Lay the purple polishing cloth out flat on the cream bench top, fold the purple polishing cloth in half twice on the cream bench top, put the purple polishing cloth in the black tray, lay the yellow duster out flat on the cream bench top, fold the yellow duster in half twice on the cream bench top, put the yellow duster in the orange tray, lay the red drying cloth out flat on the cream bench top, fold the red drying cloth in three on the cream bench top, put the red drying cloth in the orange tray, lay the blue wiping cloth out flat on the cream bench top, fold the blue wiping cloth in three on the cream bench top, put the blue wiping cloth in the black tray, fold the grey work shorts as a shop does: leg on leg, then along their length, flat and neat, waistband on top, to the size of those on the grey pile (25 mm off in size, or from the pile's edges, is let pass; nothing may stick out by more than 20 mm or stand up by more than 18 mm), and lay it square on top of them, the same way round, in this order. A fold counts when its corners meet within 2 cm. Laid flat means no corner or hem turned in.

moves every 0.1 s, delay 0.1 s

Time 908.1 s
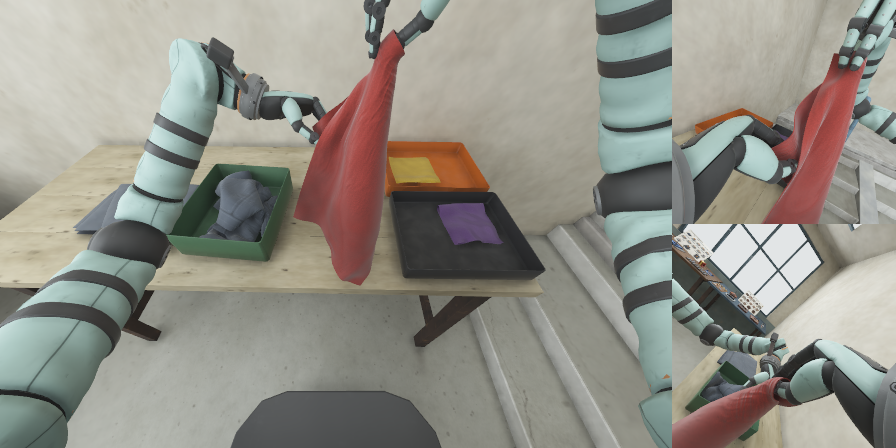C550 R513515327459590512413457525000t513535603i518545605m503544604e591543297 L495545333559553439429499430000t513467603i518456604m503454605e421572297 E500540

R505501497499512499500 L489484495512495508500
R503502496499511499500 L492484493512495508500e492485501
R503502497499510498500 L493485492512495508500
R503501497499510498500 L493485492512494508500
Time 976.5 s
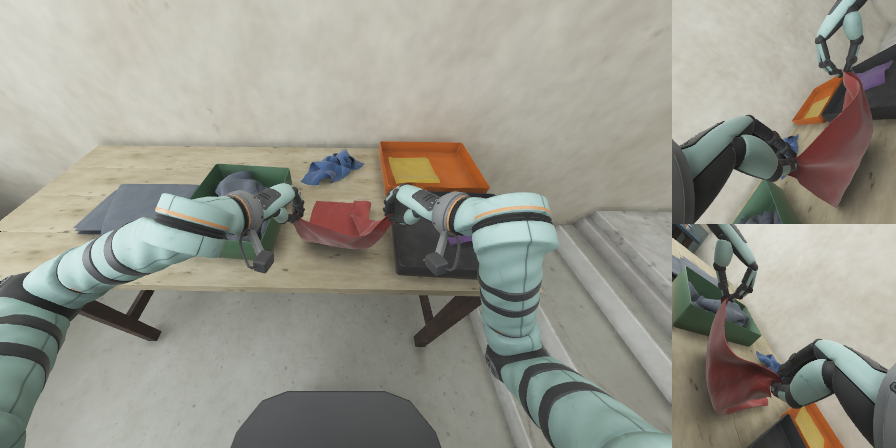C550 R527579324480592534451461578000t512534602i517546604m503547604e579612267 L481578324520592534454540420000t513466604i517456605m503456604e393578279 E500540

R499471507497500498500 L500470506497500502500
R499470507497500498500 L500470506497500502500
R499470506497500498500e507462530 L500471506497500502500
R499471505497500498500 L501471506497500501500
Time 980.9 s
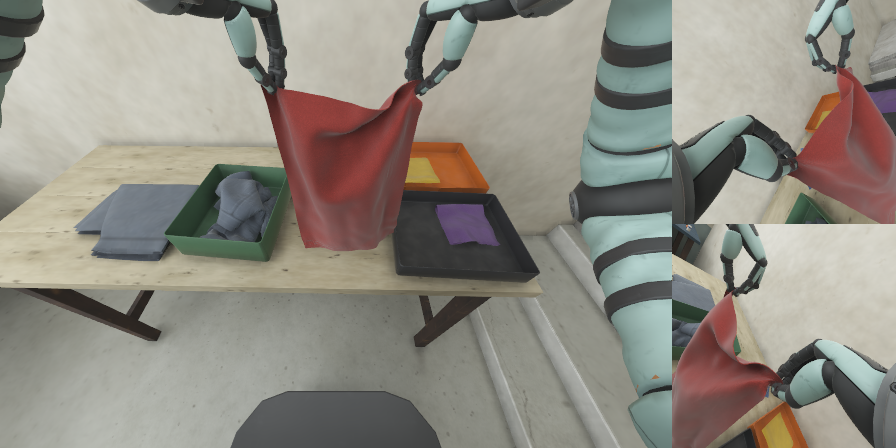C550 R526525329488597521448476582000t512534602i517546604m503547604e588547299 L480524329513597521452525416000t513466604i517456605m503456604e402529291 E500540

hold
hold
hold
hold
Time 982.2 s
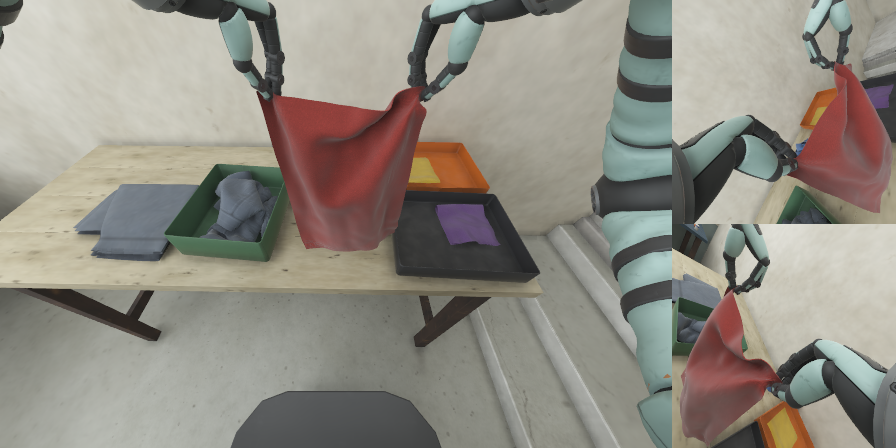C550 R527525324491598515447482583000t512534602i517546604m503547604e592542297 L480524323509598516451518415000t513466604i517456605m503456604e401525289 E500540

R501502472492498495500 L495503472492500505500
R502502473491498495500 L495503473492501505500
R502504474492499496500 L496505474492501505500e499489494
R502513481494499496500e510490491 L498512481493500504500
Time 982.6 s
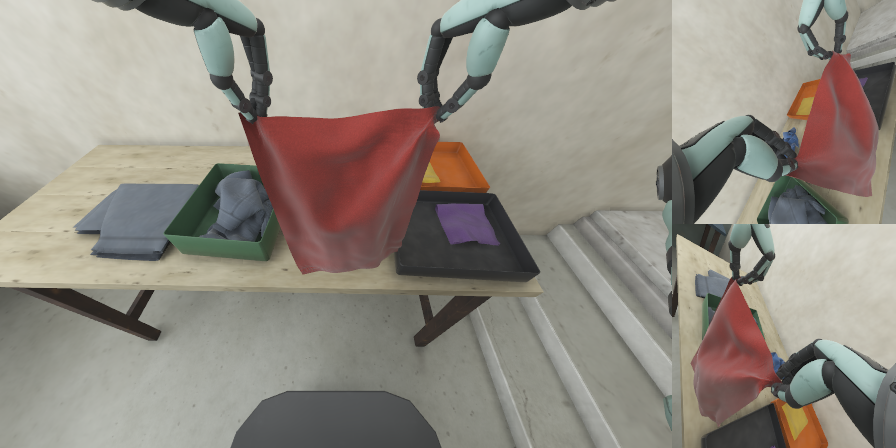C550 R528526311498600504444496583000t512534603i517546604m503547604e598532292 L477525311502600505450505414000t513466604i517456605m503456604e399518285 E500540

R502522489495499497500 L500522489495500503500
R501528494495500498500 L500528494495500503500
R500529495496500498500 L500528495495500502500t501492497
R499529494496500497500 L500529493496500502500
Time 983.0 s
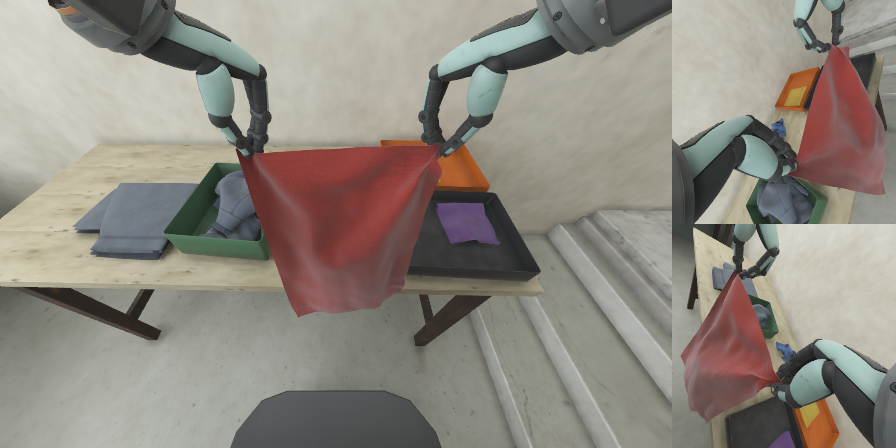C550 R529534305503600496444505582000t512534603i517546604m503547604e602531290 L477533305497600496450495414000t513466604i517456605m503456604e398519284 E500540

R499528492496500497500e500515502 L499529492496500502500
R499527492496500498500 L499528493496500502500
R499526495497500498500e500510500 L499528496497500502500e500515505
R499521508e498518504 L500522507
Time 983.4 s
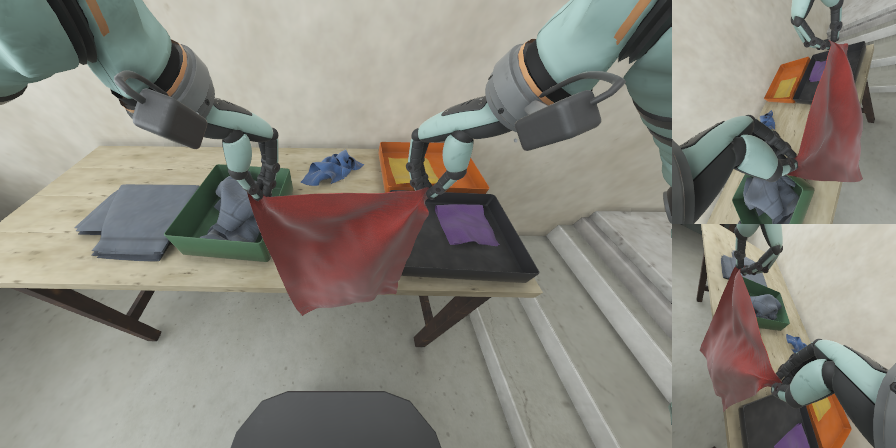C550 R529547303507599490444512582000t512534603i517546604m503547604e603539291 L476547303494599490450488414000t513466604i517456605m503456604e396525286 E500540

R500513521501500501500 L501514520501500500500
R501510527 L501511526502500499500
R501510527502500501500 L501510526503500498500
R499509526503500502500e490525506 L500509526503500498500
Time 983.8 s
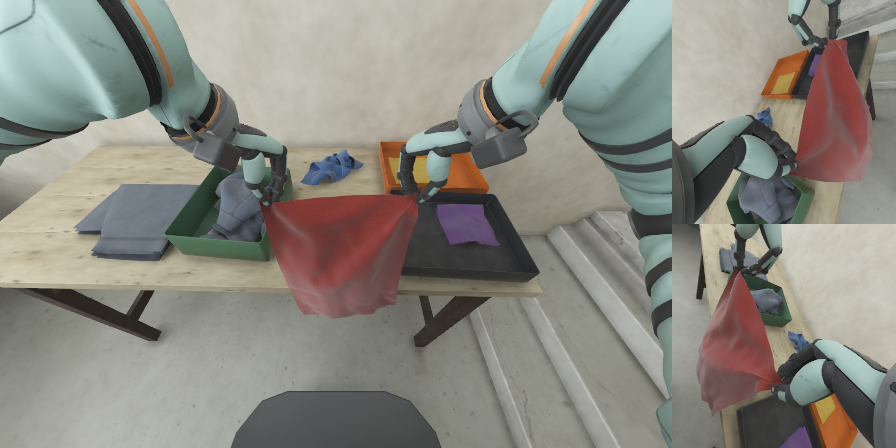C550 R529554310507599489444513582000t512534603i517546604m503547604e601547292 L477554309494599489450488414000t513466604i517456605m503456604e397532288 E500540

R499509526504500502500 L499508526503500499500
R499511526504500502500 L499511525504500499500
R499513524504500502500 L500513523504500498500e503523505
R500515522504500502500e487529501 L500515522504500498500
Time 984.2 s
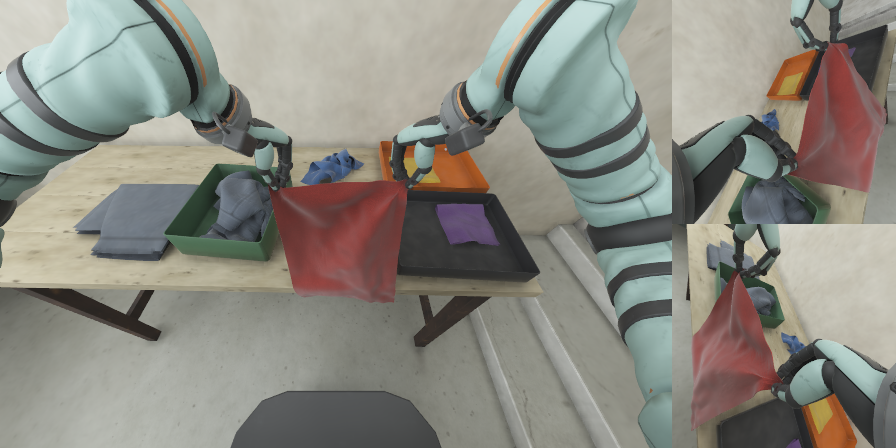C550 R528558322504600493444508582000t512534603i517546604m503547604e597558294 L477558322496600493450492414000t513466604i517456605m503456604e398539290 E500540

R501517522504500502500 L500516522504500498500
R501517521504500502500 L500515522504500498500
R501517521504500502500 L501516522504500498500
R501517522504500502500e483527498 L501517522504500498500
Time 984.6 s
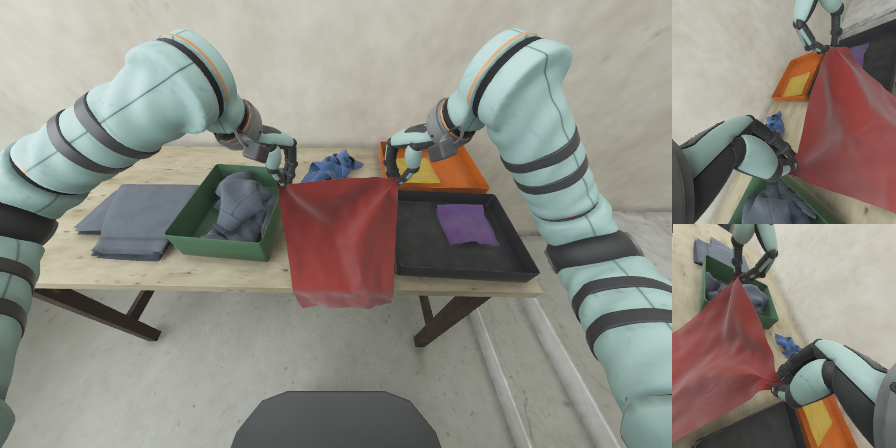C550 R528565333501600498443502582000t512534603i517546604m503547604e592570294 L477565332499600498449498414000t513466604i517456605m503456604e400549292 E500540

R501517521504500501500 L500517522504500498500
R501513517503501501500 L499513518
R500508512503501501500 L499508512503500499500
R500504505 L500504505
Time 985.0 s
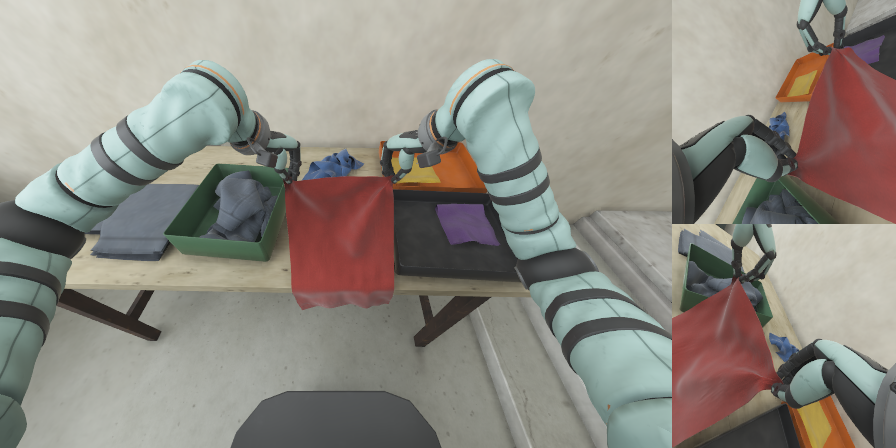C550 R528571342498600502443497582000t512534603i517546604m503547604e586580292 L477571342501600502449503414000t513466604i517456605m503456604e402557292 E500540

R500501500
hold
L500501499
hold
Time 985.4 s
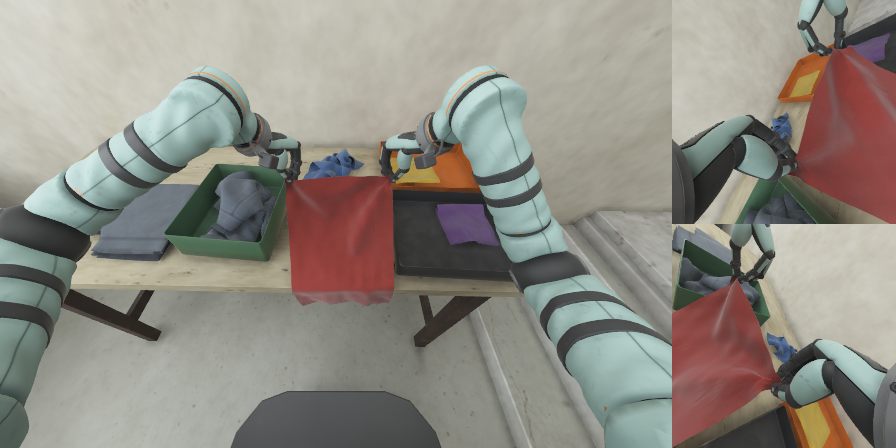C550 R528572344498600504444496583000t512534603i517546604m503547604e585581292 L477572344502600504449505414000t513466604i517456605m503456604e402559292 E500540

hold
hold
hold
hold
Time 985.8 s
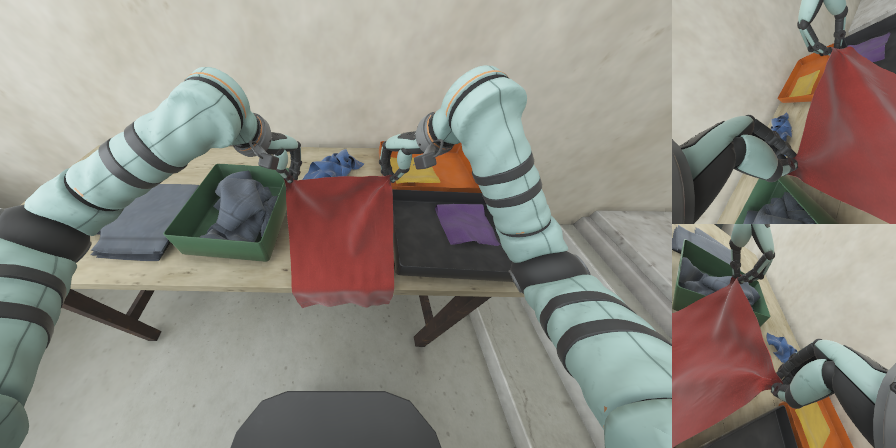C550 R528572344498600504444496583000t512534603i517546604m503547604e585581292 L477572344502600504449505414000t513466604i517456605m503456604e402559292 E500540

hold
hold
hold
hold
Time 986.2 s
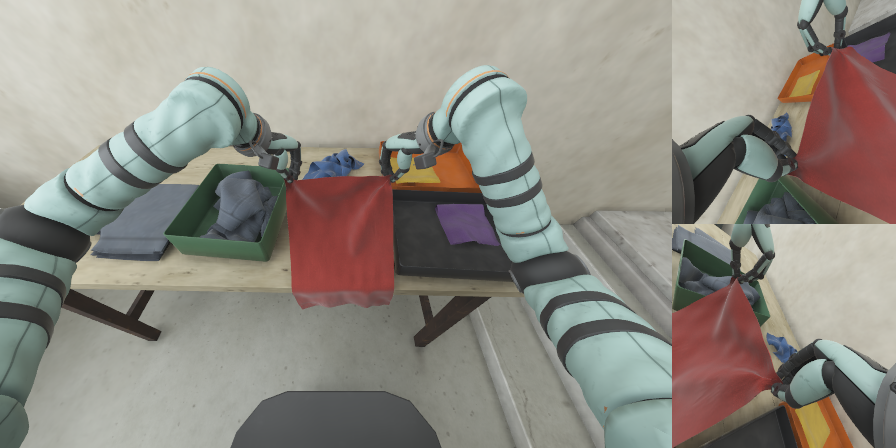C550 R528572344498600504444496583000t512534603i517546604m503547604e585581292 L477572344502600504449505414000t513466604i517456605m503456604e402559292 E500540

hold
hold
hold
B504500500
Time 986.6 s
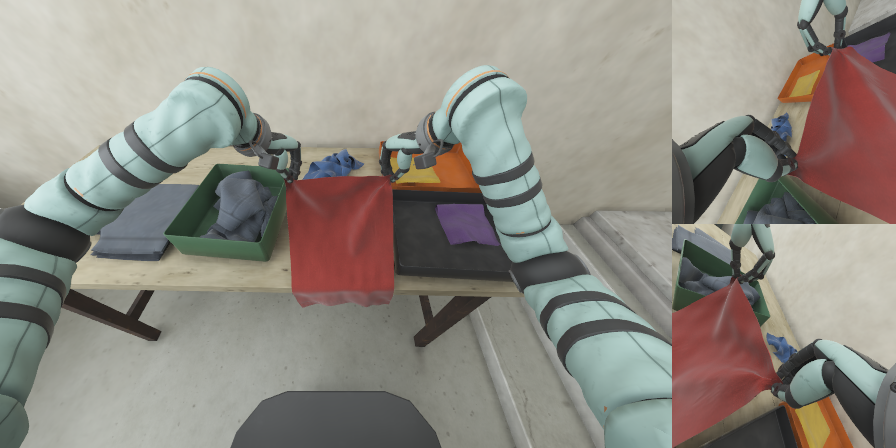C550 R528572344498600504444496583000t512534603i517546604m503547604e585581292 L477572344502600504449505414000t513466604i517456605m503456604e402559292 E500540

B516501500
B530501500
B540502500
B544502500
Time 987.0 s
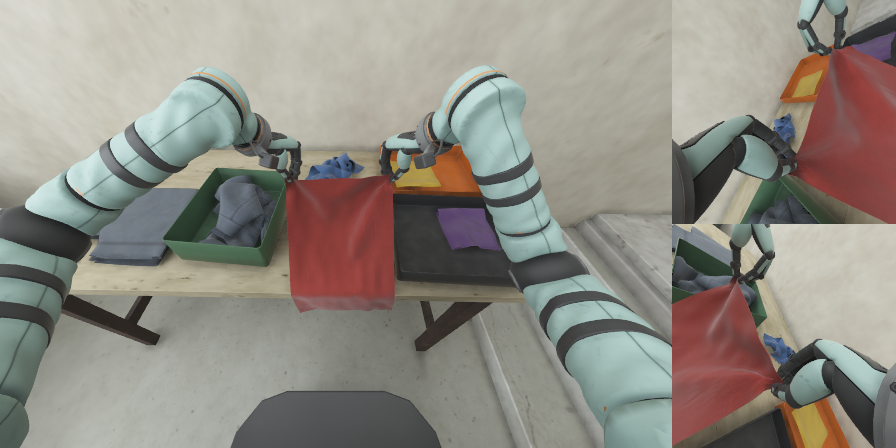C549 R528572345498600504444495583000t512534603i517546604m503547604e584581294 L477572345502600505449505414000t513466604i517456605m503456604e402559295 E500540

B542502500
B535502500
B522501500
B509500500
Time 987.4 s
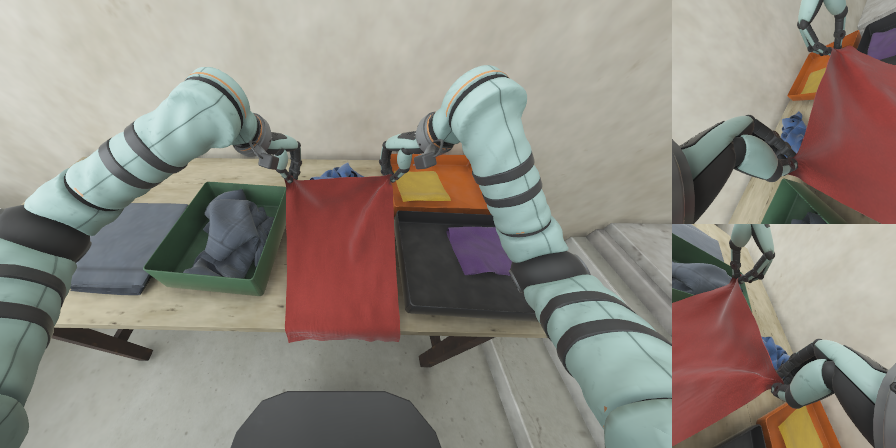C550 R528573343498600503444496583000t512534603i517546604m503547604e585581290 L477573343502600504449504414000t513466604i517456605m503456604e402558291 E500540

hold
hold
hold
hold
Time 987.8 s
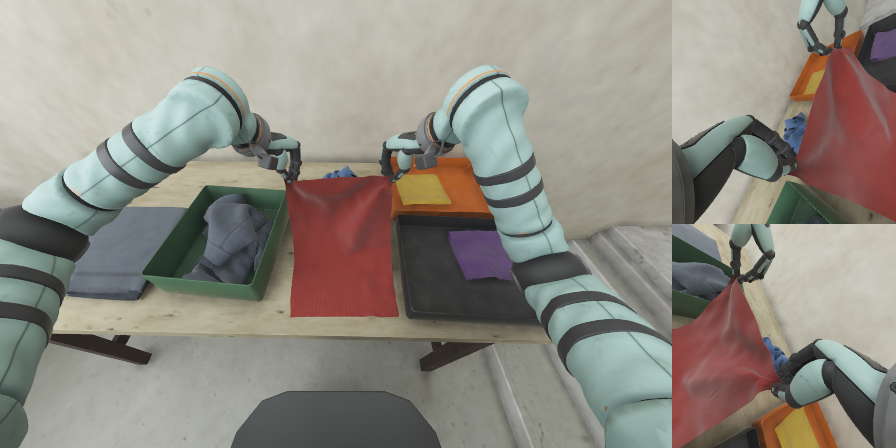C550 R528572344498600504444495583000t512534603i517546604m503547604e585581293 L477572344502600505449505414000t513466604i517456605m503456604e401559293 E500540

hold
hold
hold
hold
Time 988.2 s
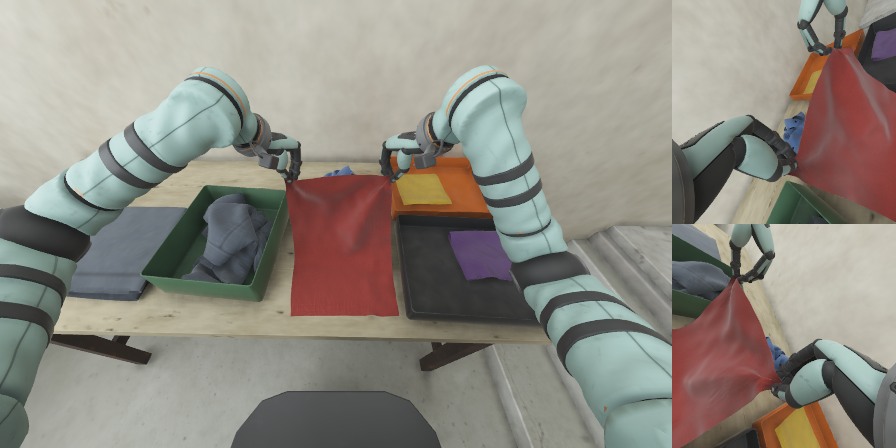C550 R528572344498600504444496583000t512534603i517546604m503547604e585581292 L477572344502600504449505414000t513466604i517456605m503456604e402559292 E500540

R500505502 L500505502500499500500
R500509506500501500500 L500509505501498501500
R500513508500502500500 L500512509501498502500
R500516510501503500500 L500515511502497502500
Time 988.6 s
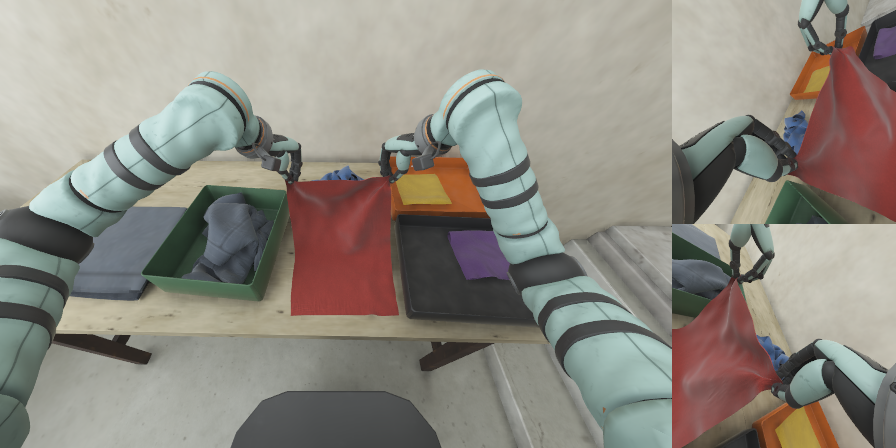C550 R528574345498600504444496583000t512534603i517546604m503547604e584582292 L477574345501600505451505413000t513466604i517456605m503456604e402560292 E500540

R500518511 L500517511502496502500
R499518511501502501500 L501518511502496501500
R500517511501503501500 L500517511502497501500
R500517511501503500500 L500517511502497502500
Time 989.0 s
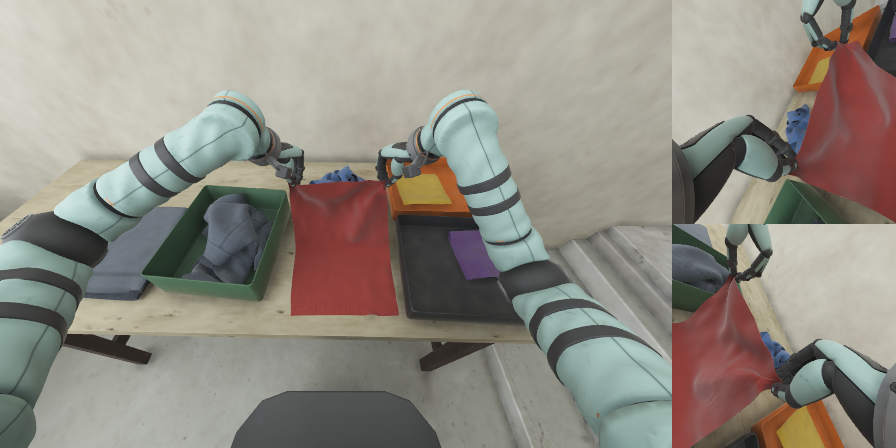C550 R528582350497600504447495585000t512534603i517546604m503547604e581587290 L477581351498600507455505411000t513466604i517456605m503456604e405564293 E500540

R500517511501502500500e491509497 L500517512502496502500
R500517511501502501500 L500517512502496502500
R500517511501503500500 L499517512502497502500
R500517511501503500500 L499517511502497502500
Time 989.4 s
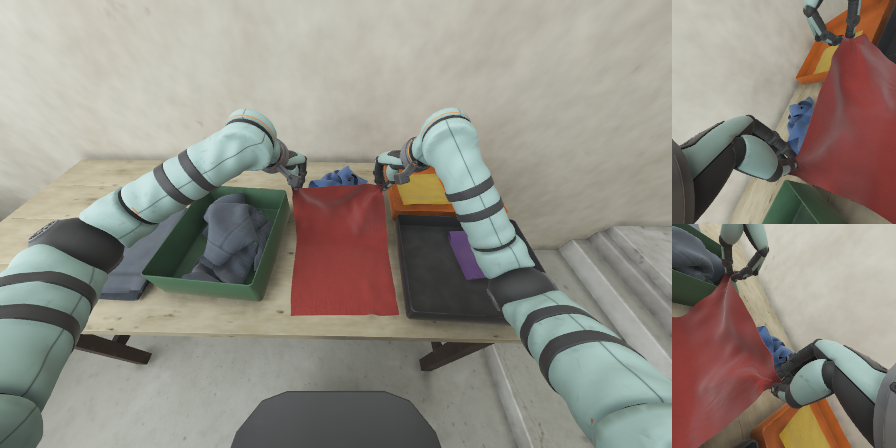C550 R528589356497600505450494587000t512534603i517546604m503547604e578591288 L476589356495599509460506409000t513466604i517456605m503456604e408567294 E500540

R500517511501503500500 L500518511502496502500
R500518510500504500500 L501517511501496503500
R500519511500504500500 L501518510501496503500
R500519511500504499500 L500518510501496503500
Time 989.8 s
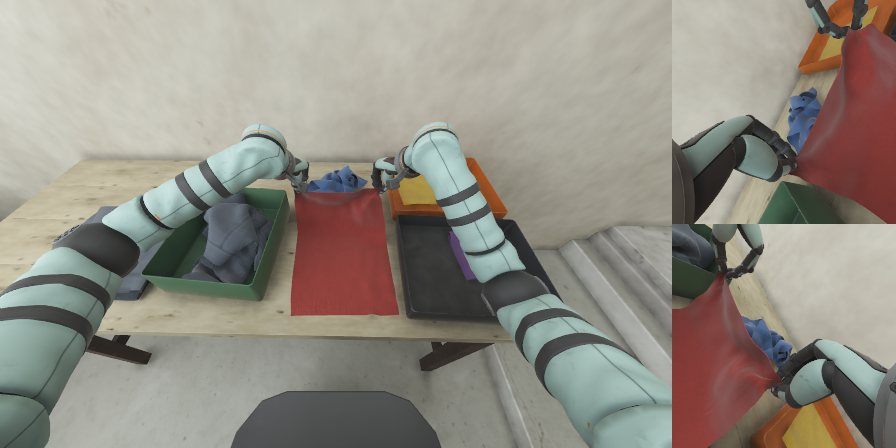C550 R528597361497600505455494589000t512534603i517546604m503547604e576593287 L476596362491599510464506407000t513466604i517456605m503456604e412570294 E500540

R500518511499504499500 L500518510500496503500
R500517510499504500500 L500518510500496503500
R501517510500504500500 L500518510500496502500
R501517509500504499500 L500516510501496502500
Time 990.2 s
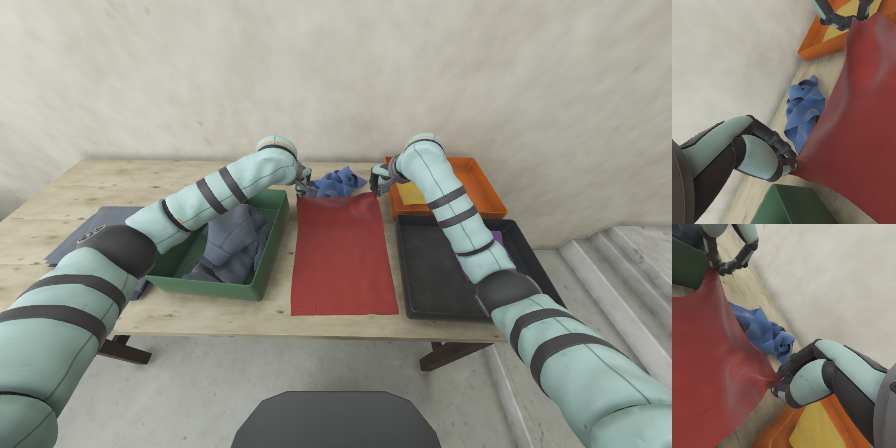C550 R528605367498600504460496592000t512534603i517546604m503547604e574594288 L476604367486599509470504405000t513466604i517456605m503456604e417573295 E500540

R500514507500504499500 L500513508501496502500
R500510505 L501510504500497502500
R500505502500501500500 L500505501
hold
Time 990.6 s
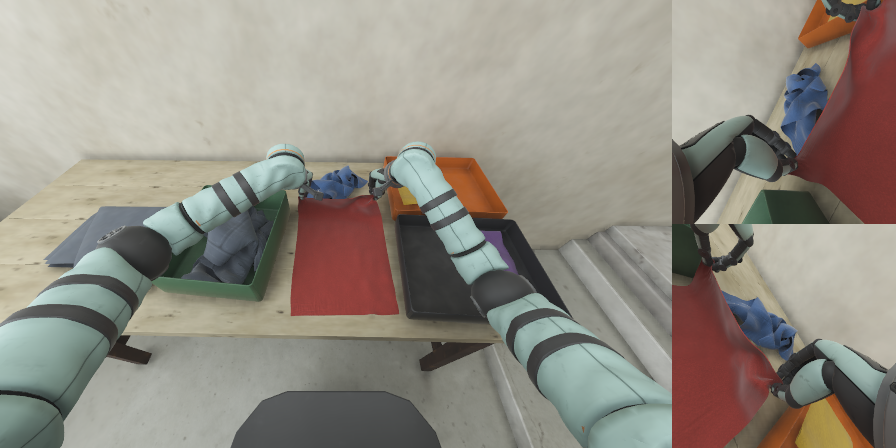C550 R528611370499600503465497594000t512534603i517546604m503547604e572594288 L476610371482598508476503403000t513466604i517456605m503456604e421575296 E500540

L500501499
hold
L500500499
hold
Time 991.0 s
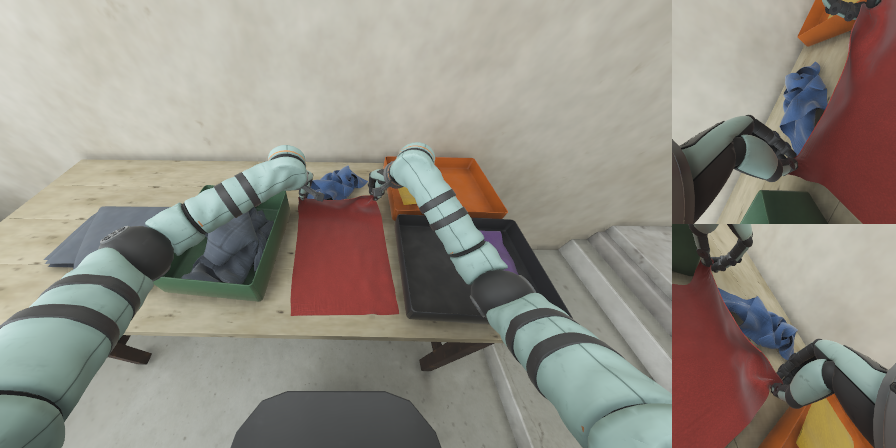C550 R528611371499600503465497594000t512534603i517546604m503547604e572594288 L476611371482598508476503403000t513466604i517456605m503456604e421575296 E500540

hold
hold
hold
R500500500 L500500500
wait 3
R500502501499501500500 L500502501499499500500
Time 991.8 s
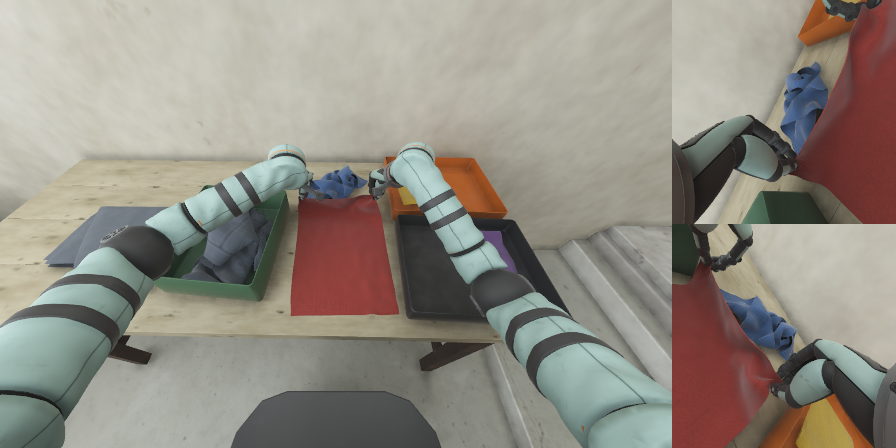C550 R528611371499600503465497594000t512534603i517546604m503547604e572594288 L476611371482598508476504403000t513466604i517456605m503456604e421575296 E500540

R500504504498501500500 L500503504498499500500
R499506508496502499500 L500505508497498501500
R499507511495503498500 L500506511495497501500
R500507511495503498500 L500506512495497501500
